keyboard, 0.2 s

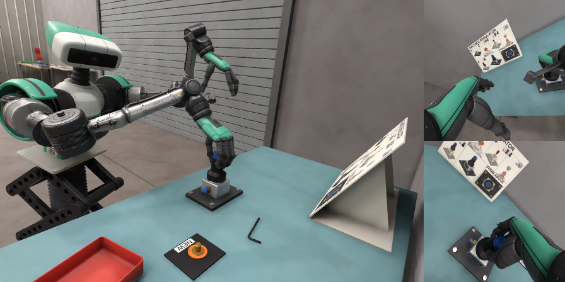R 40 285 691, 0 100 -1, 86 0 -51, 28, tips 16 27 124, 21 69 125, 4 71 125, -13 65 122, -28 67 109. L 29 103 914, 0 100 0, -95 0 31, 96, tips 15 12 123, 21 -106 124, 4 -106 125, -13 -107 122, -28 -104 102. Camera 399, 2 31 95, 100 -7 0

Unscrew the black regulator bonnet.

R> a1 q8 x15 thumb 1 7 -3 index 0 -3 -1 middle 0 -1 -1
